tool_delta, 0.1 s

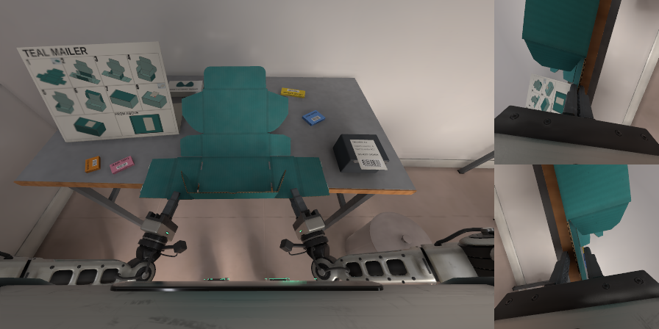R 144 519 234, -26 0 97, 0 -100 0, 28. L -219 519 230, 23 0 97, 0 100 0, 2. Base. Head 0 56. Camera 520, 0 83 56, 100 0 0

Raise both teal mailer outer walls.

R497501490500502500500 L500500500500500500498
